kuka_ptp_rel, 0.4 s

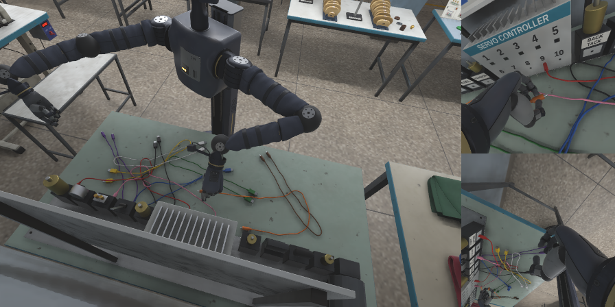R joints 87 29 -83 28 -64 98 -103, 656 -243 154, -24 91 -34, 9 -33 -94, 10, tips 18 29 107, 18 65 108, 6 43 74, -10 41 66, -22 40 59. L joints 101 89 -123 130 -145 62 -75, 446 388 49, 17 -19 -97, -75 -66 0, 1, tips 18 -35 106, 18 -57 108, 6 -46 63, -10 -43 55, -22 -42 50. Torso joints 651. Base. Camera 683 678 862, -46 -34 -82, -65 76 5

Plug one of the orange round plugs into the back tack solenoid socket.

R: PTP_REL {A1 0.00, A2 0.12, A3 0.01, A4 0.24, A5 0.01, A6 -0.05, A7 0.12}
L: PTP_REL {A1 -1.64, A2 -9.19, A3 1.20, A4 -0.29, A5 0.11, A6 5.31, A7 8.99}
L: GRIP(0.0)
